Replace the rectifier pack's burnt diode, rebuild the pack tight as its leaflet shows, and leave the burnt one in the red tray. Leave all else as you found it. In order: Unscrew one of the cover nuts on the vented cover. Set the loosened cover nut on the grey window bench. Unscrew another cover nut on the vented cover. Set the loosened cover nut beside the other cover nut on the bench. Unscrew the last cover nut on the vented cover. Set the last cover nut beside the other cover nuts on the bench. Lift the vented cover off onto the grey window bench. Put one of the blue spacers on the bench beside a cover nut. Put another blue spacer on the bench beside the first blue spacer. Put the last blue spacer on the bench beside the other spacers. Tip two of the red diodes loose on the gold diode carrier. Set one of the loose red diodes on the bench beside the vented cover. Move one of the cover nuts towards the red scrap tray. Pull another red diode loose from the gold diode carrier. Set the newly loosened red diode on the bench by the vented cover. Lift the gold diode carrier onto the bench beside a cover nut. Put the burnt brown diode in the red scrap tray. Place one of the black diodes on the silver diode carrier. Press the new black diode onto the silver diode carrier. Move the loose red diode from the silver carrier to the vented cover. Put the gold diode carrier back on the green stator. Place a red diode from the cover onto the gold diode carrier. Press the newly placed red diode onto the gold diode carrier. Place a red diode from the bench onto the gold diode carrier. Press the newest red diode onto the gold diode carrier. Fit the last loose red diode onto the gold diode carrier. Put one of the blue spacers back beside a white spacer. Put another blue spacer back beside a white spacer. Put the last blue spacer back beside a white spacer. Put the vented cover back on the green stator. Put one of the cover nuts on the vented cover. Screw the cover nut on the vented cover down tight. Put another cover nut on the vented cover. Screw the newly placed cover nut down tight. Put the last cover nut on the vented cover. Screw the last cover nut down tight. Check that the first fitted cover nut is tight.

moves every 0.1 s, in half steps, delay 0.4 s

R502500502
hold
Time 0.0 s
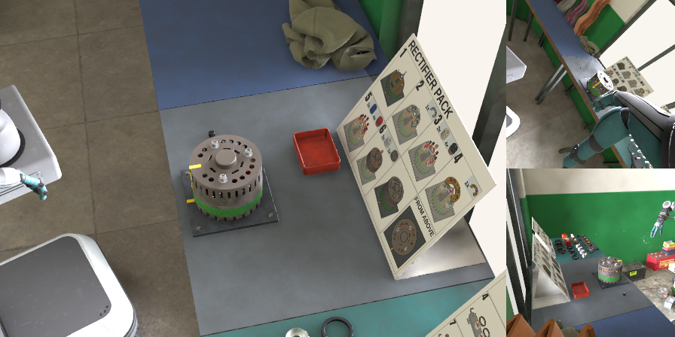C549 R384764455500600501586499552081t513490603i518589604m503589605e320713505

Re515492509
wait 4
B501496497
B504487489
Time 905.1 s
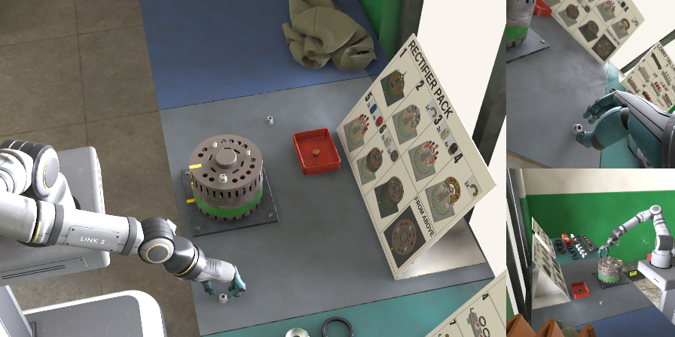C549 R476811436500600501600500499023t512521604i520557605m505557605e379729429

R500516500
R502512502
R502506502
hold
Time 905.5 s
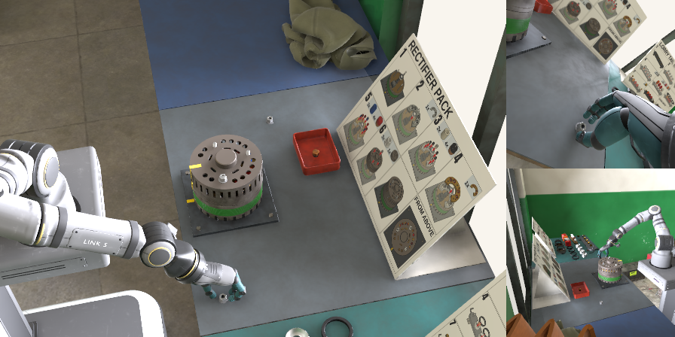C549 R476814435500600501600500499023t512521604i520557605m505557605e380730428

R500500500
hold
hold
hold
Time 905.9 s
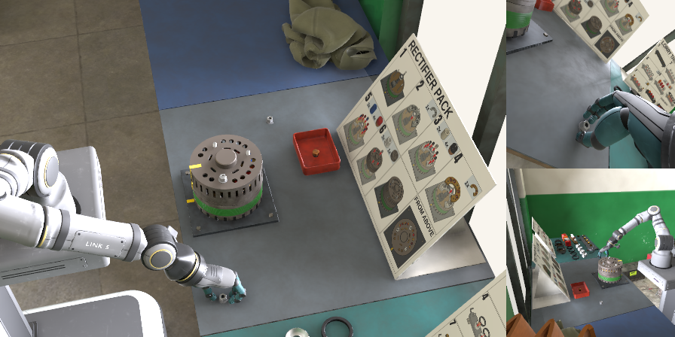C549 R476816436500600501600500499023t512521604i520557605m505557605e381730428

hold
R502500502
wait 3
Rt500505500i500495500m500495500
hold
Rt500505500i500495500m500495500
Rt500504500i500494500m500494500
Rt500504500
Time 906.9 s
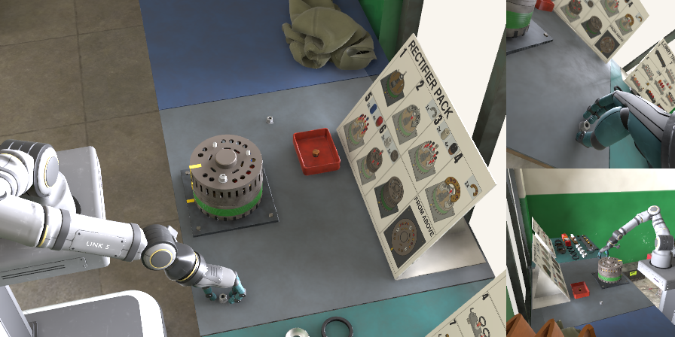C549 R476816436500600501600500499023t512521604i520557605m505557605e381730428

Rt500501499i500498499m500499499
Rt501508498i499497499m500497498
Rt502514496i499494498m500494497
Rt502516495i499493498m500493497
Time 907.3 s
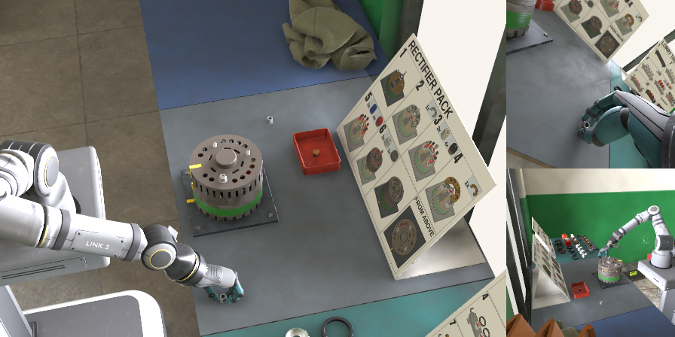C549 R476816436500600501600500499011t512527604i520550606m505551606e381730428

Ri499492497m500491496
Rt501514495m499490496
Rt500509497i499495498m499492497
Ri499496499
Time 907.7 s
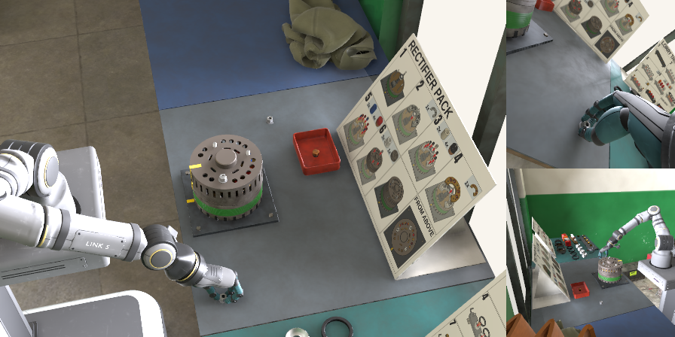C549 R476816436500600501600500499008t513530604i520549605m505550605e381730428

Ri499497499
hold
hold
R500484500500494500500
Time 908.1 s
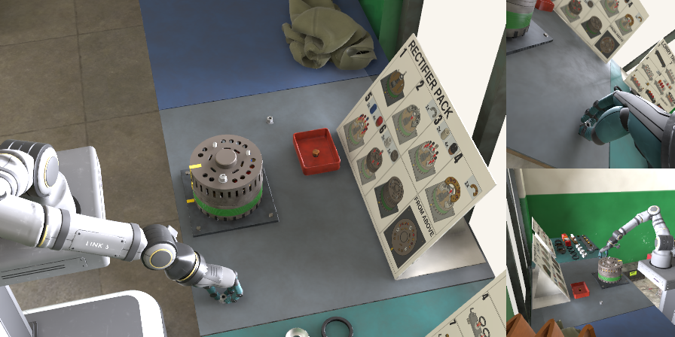C549 R476816436500600501600500499006t513530604i520547605m505550606e381730428

R500466500500488500500
R502446502500476500500
R503436506500466500500
R503436512500460500500m500492496
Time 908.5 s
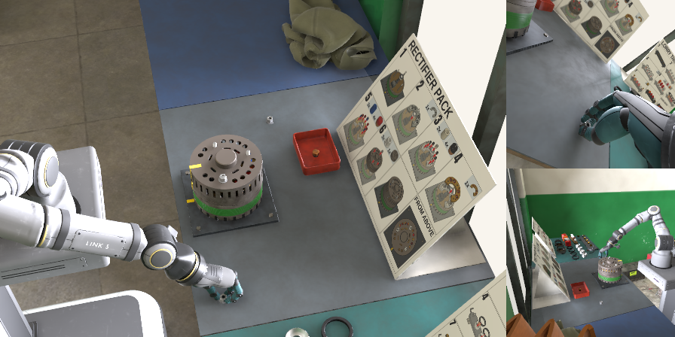C549 R476816436500600501600500499006t513530604i520548605m505550606e381730428

R504442516500456500500t501512496i499495498m500491496
R506452521500456500500t501513495
R506458523502456500500t501514495i499495498m499490495
R507464527502456500500e522540482
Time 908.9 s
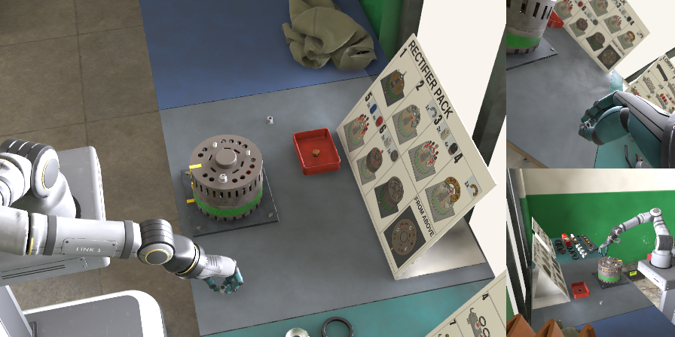C549 R476806436500600501599500515006t513530604i520548605m505550606e376735425

R507466529500456500500t500509497i500497499m499492496
R507470531500456500500
R507472531500456502500
R507474531500456502500i499498499
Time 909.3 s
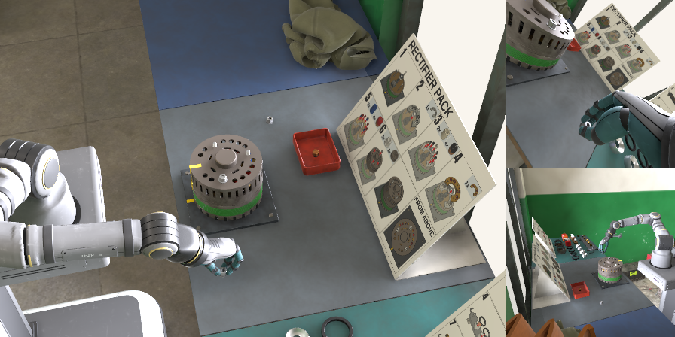C549 R477797441500600501591499542005t513531604i520547605m506550606e375744420

R507476533500458500500
R510476535500458500500e546518497
R510476537500456500500
R512474539500456500500
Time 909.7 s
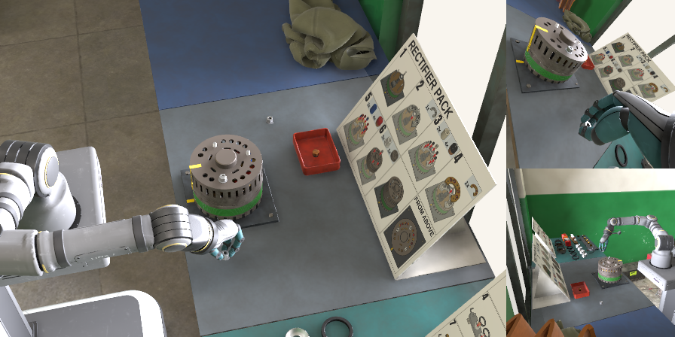C549 R478791446499600501575499566005t513530604i520547605m505550605e381749418

R510476541500456500500
R510478543500458500500
R511478545500456500500
R513480547500456500500
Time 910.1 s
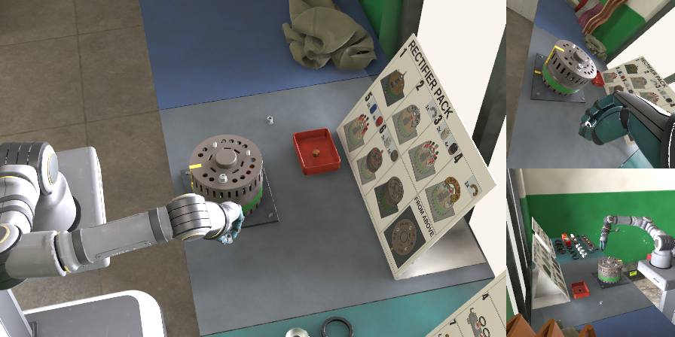C549 R479787453499600501554499584006t513530604i520547605m505550605e389752418

R513482549500456500500
R513484549500458502500
R511486549500458502500
R511490549500458500500e561506530
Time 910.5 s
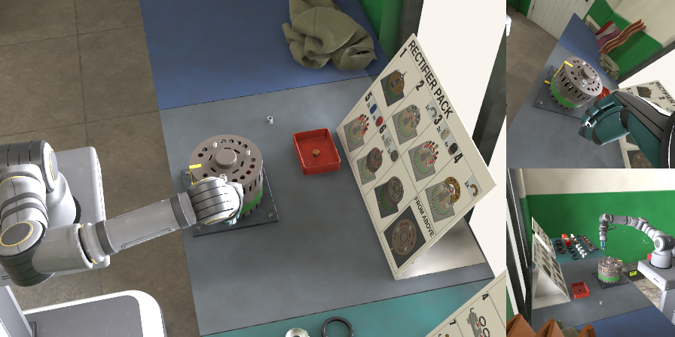C549 R481783461499600501528499596006t513530604i520547604m505550605e399752420

R511492551500456500500
R511494551500456500500
R509496551500456500500
R509498553500456500500t499510497m500491496
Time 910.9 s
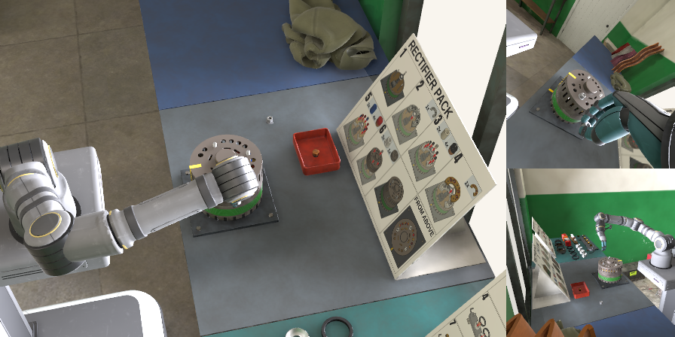C549 R483780470498600501501499600006t513530604i520547604m505550605e411752424

R510500557500458500500t499509497i500498500m500492496
R510500563500458500500
R511502565500458498500
R511502565500456498500
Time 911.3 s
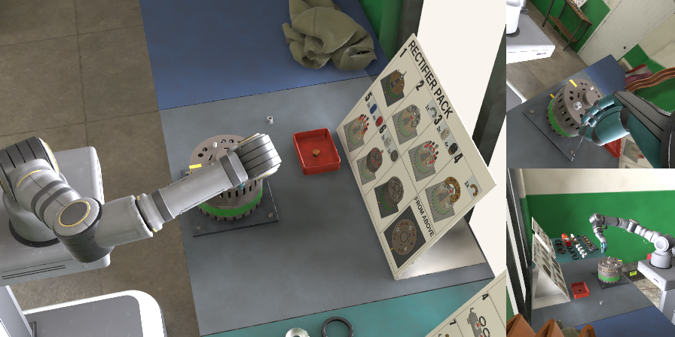C549 R484779480498600500472499596006t513530604i520547604m505550605e422752431

R510504563500456500500
R508504559500456500500t500511496i499498499m499491495e540488574
R507504554500456500500t499509497m499492496e532480575
R507502546500458498500t500511496m499491495e524476574
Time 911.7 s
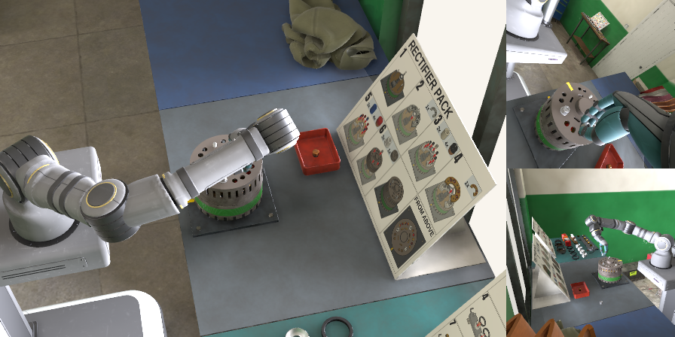C549 R486779491498600500447499585006t513530604i520547605m506550605e431752441

R506504536500458498500t499510497m499491496e519478570
R502508522500456500500t499509497i500499500m500492496e513474565
R501512512500458500500e504464564
R500512504500466500500m500492496e497464553
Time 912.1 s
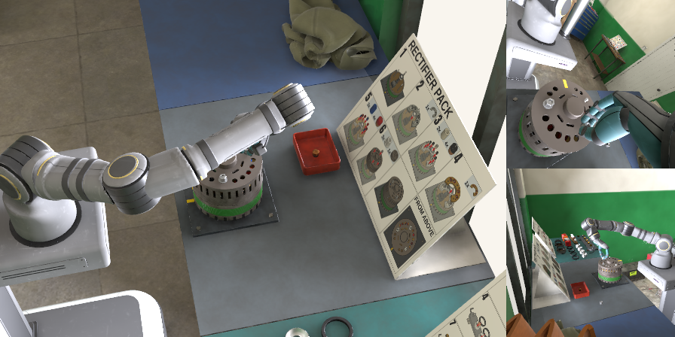C549 R487780502498600500425499566006t513530604i520547605m505550605e439751454

R500510500500476498500e496474539
R500506498
hold
hold
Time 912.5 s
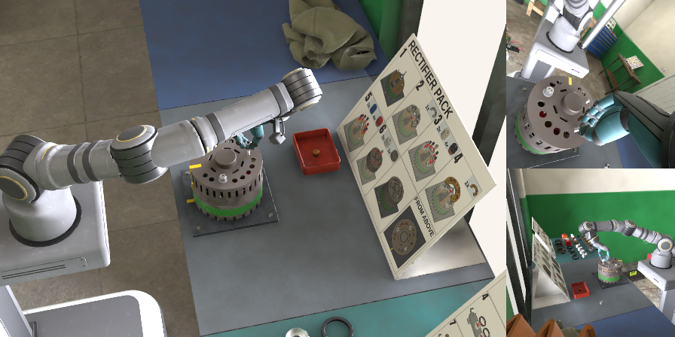C549 R488782506498600499410499544006t513530604i520547605m506550605e442746467

hold
hold
hold
hold
hold
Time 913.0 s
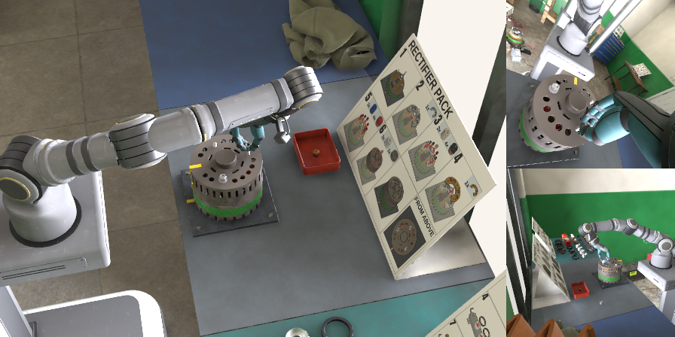C549 R488783506499600499407500537006t513530604i520547605m506550605e441743472

R500502496
R500504496
R500504496
R500506498
hold
R500506500
R500504500
R500504500
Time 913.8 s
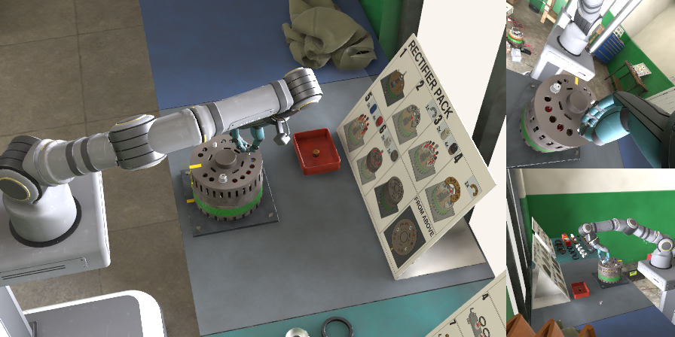C549 R487784505499600499407500537006t513530604i520547605m506550605e441743471

R500504498
hold
R502502500
hold
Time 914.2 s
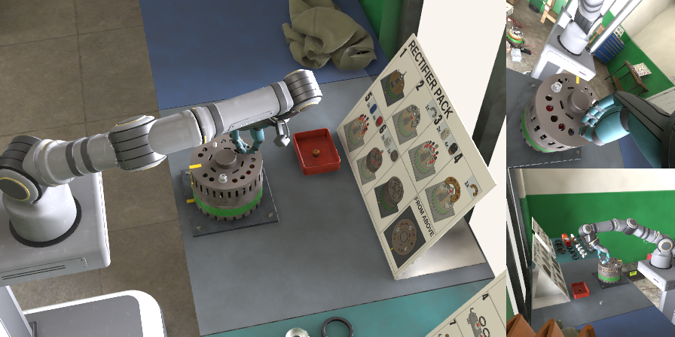C549 R487785505499600499407500537006t513530604i520547605m506550605e441743471

hold
R502500502500512500500t500511496i500498499m499490495
R502500502500526500500t500513495i499497499m499489495
R502500502500544500500t500514495m499488495
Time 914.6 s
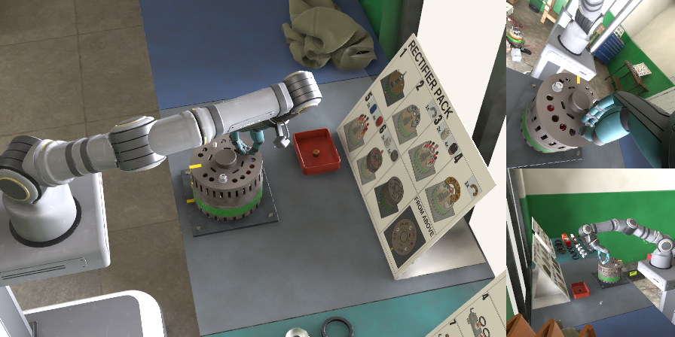C549 R487785505499600499407500537006t513530604i520547605m506550605e441743470

R500500502500558500500t499514495
R500500502500568500500i499496499
R502500502500570500500m499489495
R502500502500570500500
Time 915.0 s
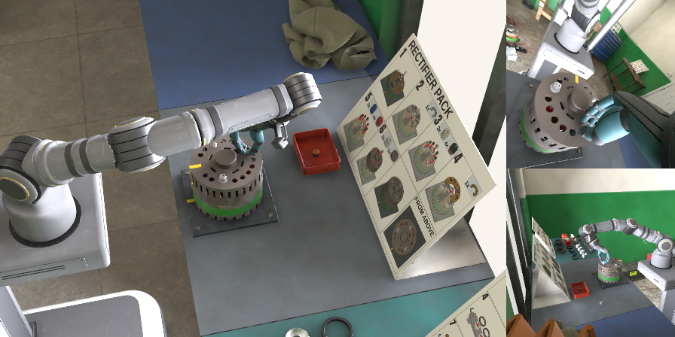C549 R487785505499600499410499543006t513530604i520547605m506551605e440742469

R502500502500570500500t498513495i500498499m498490495
R502502500500572500500t498512496
R502502502500572500500t498511496i500499499m499491496
R502500502500570500500t498512495i500498499m500490495
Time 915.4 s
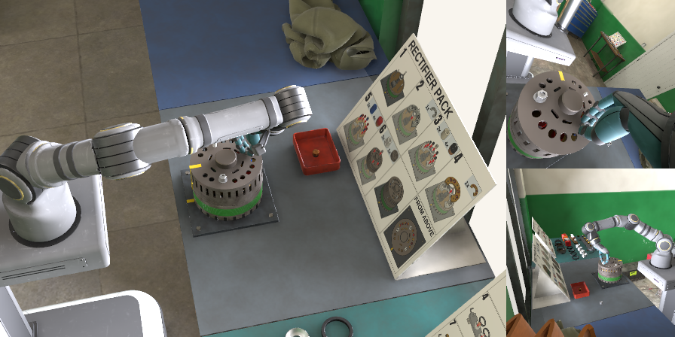C549 R487785505498600500433499574006t514530604i520547605m506550605e435737461

R502500502500570500500t498514495
R502500500500570500500m499489495
R502500500500570500500
R502502500500570500500
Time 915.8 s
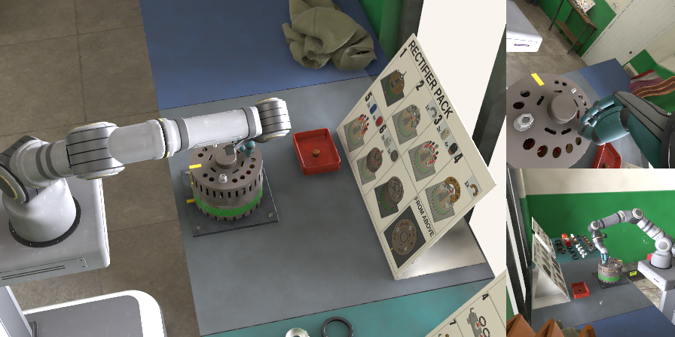C549 R488785506498600500472499596006t514530604i520547605m505550605e425728454

R502502500500570500500
R504502500500570500500
R504502500498570500500
R502502500498570500500
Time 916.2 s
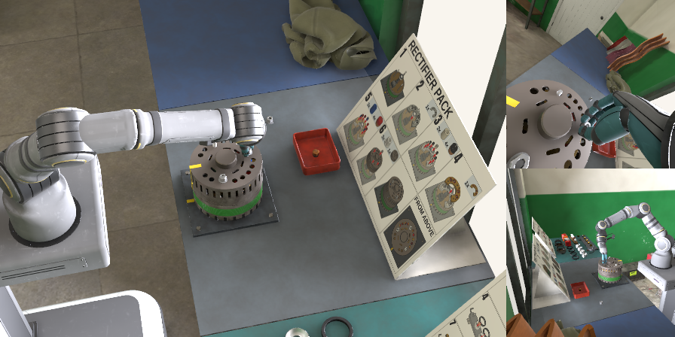C549 R488785506499600501522499598006t514530604i520547605m505550605e412717456

R502502500500570500500
R502502500500568500500
R502502500500568502500t497514494m500490495
R502502500498568502500
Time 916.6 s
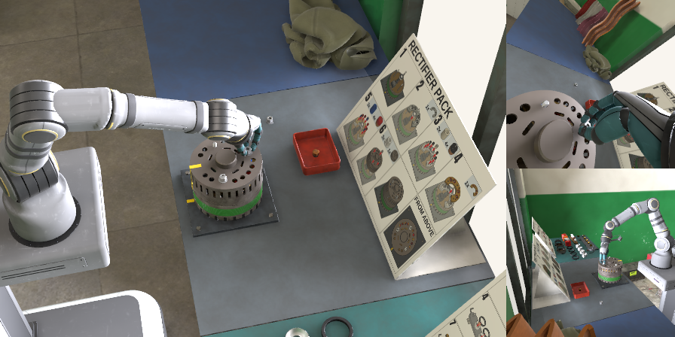C549 R488785506499600501562499578006t514530604i520547605m505550605e402710465

R502502500498570502500
R502502500500570500500
R500502498500570500500
R502502498500570500500
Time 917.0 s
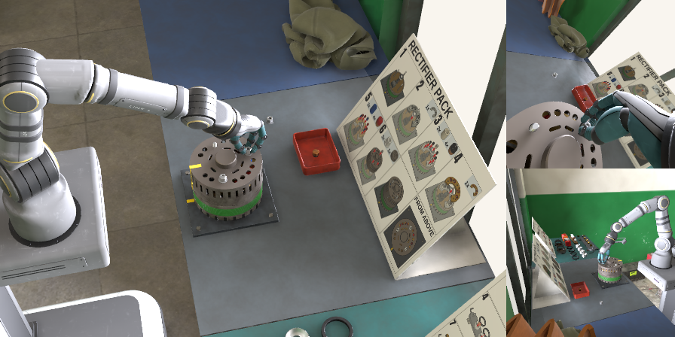C549 R489786506500600502587499549006t513530604i520547605m505550605e397707475

R502502498498570500500
R502502498498570500500
R502502498498570500500
R502502498498570502500
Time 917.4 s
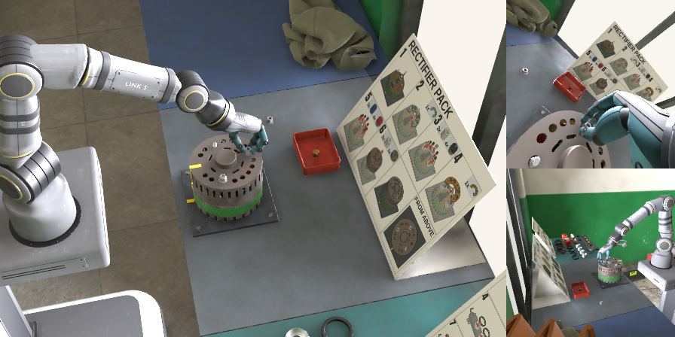C549 R489785506500600502600500507006t512530604i520546605m505551605e394706481

R502502498500570502500
R502502496500570502500t501513495m499488494
R502502496500570500500m499487494
R500502498498570502500
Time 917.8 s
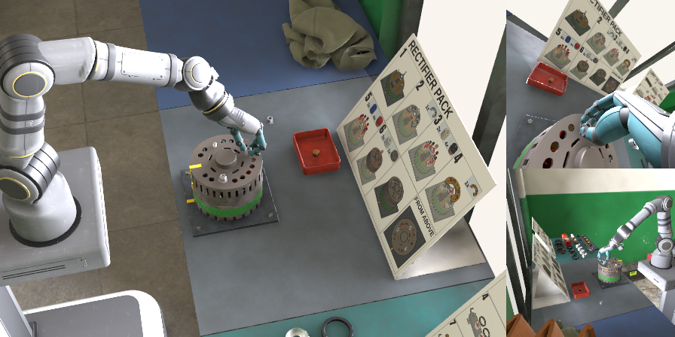C549 R489785505501600501591499458006t511531603i520546605m505552605e400707482

R500502498500570502500
R500502498500568502500e560530512
R500502498500568500500
R500502498500570500500
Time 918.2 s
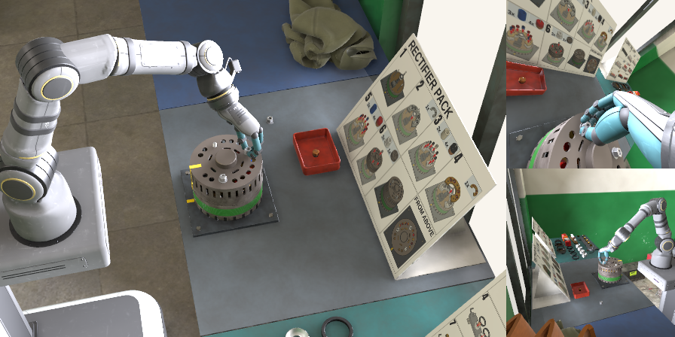C549 R489786505502600501568500427006t512531604i520546604m505551605e407710483

R500502498500570500500
R498502500500570502500
R498502500502568502500
R498502500502568502500
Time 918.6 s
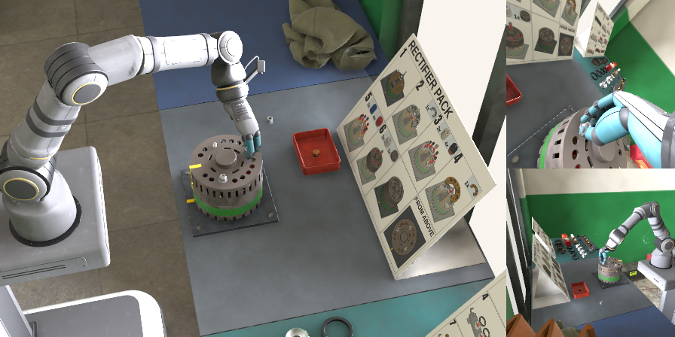C549 R489786505501600500530499405005t512531604i520546605m505551605e418715485

R498502500502568500500
R498504500500570500500
R500504500500568502500e527538523
R500502500502556502500
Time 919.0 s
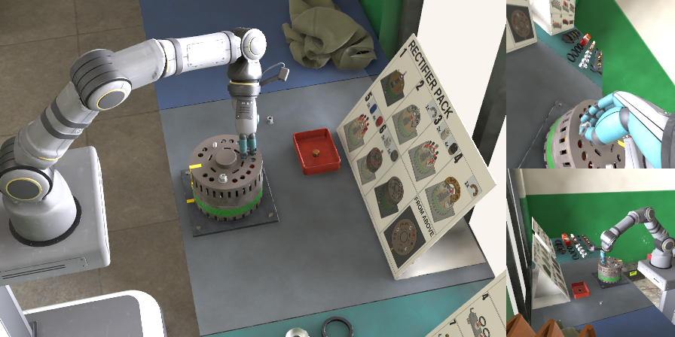C549 R488786504501600499485499401006t513531604i520547605m505551605e426722489

R500502502502542500500e510522521
R500502502502524500500
Rt501511496i498495498m500493497
hold
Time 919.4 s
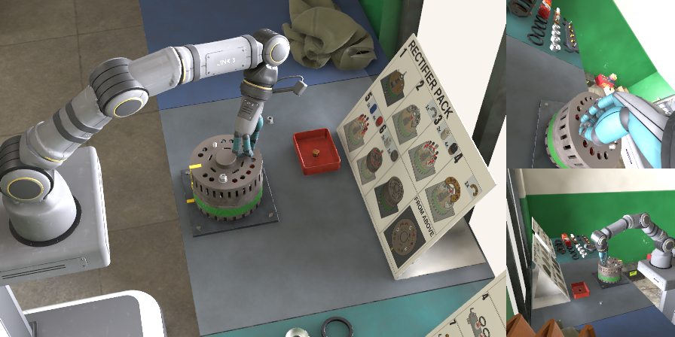C549 R488786504500600498444499417006t513530604i520547605m505551605e432730492

hold
Rt500505498i500498499m500496499
Rt499500500i501500500m500499500
Rt500499500i500501500m500501500
